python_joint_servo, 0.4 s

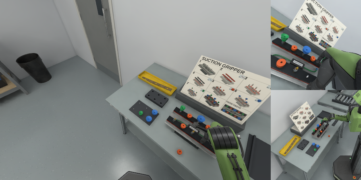R joints -7 30 134 -101 50, 392 -313 1021, -1 -4 -100, 77 -64 2, 51, tips 15 1 124, 15 91 126, 7 44 74, -10 40 66. Torso joints 844. Base. Camera 128 13 1598, 66 11 -74, 17 -99 0
arm.servo_j([-0.129, 0.522, 2.344, -1.754, 0.876])
arm.gripper.move(0.051)
arm.move_thumb(0.015, 0.001, 0.124)
arm.move_index(0.015, 0.091, 0.126)
arm.move_middle(0.007, 0.044, 0.074)
arm.move_ring(-0.010, 0.040, 0.066)
torso.move(0.844)
base.move(0.000, 0.000, 0.000)

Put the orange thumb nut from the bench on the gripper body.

arm.servo_j([-0.198, 0.516, 2.390, -1.626, 0.639])
arm.gripper.move(0.033)
arm.move_thumb(0.015, 0.014, 0.124)
arm.move_index(0.015, 0.079, 0.125)
arm.move_middle(0.007, 0.043, 0.075)
